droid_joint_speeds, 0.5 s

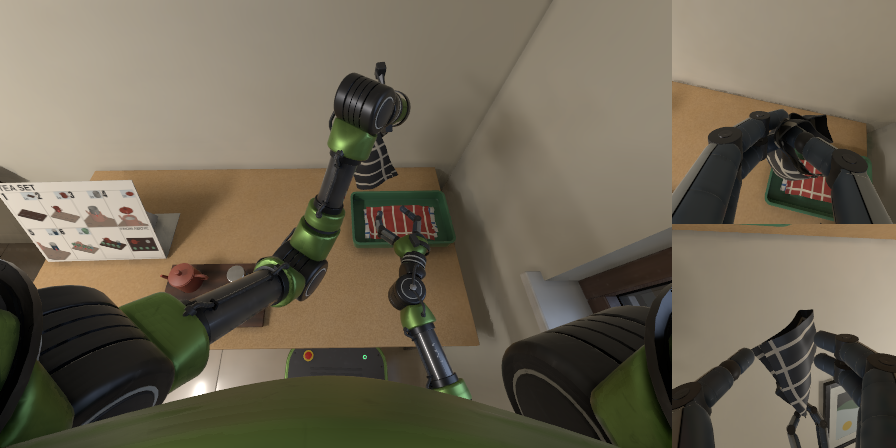R joints -18 -30 120 -84 -38 -9, 495 -153 1004, 93 35 -10, -35 94 -1, 55, tips 0 -37 146, 12 35 147, -12 36 146. L joints -34 34 113 3 -91 119, 632 -70 1225, 69 16 -70, 19 -98 -3, 0, tips 0 4 144, 12 -4 148, -12 -4 147. Torso joints 667. Base. Camera 98 0 1655, 48 1 -88, 2 -100 0

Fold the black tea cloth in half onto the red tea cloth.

[-0.04, 0.01, -0.03, -0.04, -0.05, 0.07, 0.56, 0.000, 0.000, 0.000, 0.000, 0.000, 0.000, 0.000, 0.000, 0.000, -0.02, 0.03, -0.03, -0.07, 0.01, 0.18, 1.00, 0.000, 0.000, 0.000, 0.000, 0.000, 0.000, 0.000, 0.000, 0.000, 0.000, 0.000, 0.000, 0.000]
